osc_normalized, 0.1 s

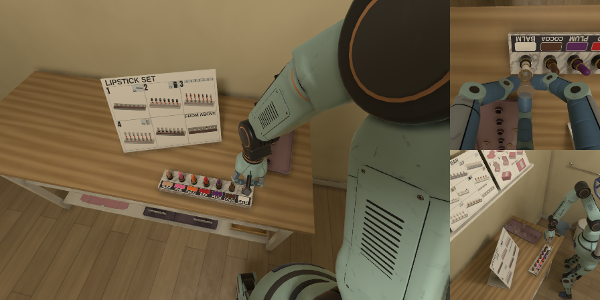R 337 117 124, 0 1 -100, 70 71 1, 15, tips 0 -15 146, 14 8 146, -14 8 146. Base. Head -3 56. Camera 41 206 746, 56 -3 -83, -5 -100 0

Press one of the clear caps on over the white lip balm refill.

[0.000, -0.001, -0.014, 0.000, 0.000, 0.000, 1.00, 0.000, 0.000, 0.000, 0.000, 0.000, 0.000, 0.000, 0.000, 0.000, 0.000, 0.000, 0.000, 0.000, 0.000]
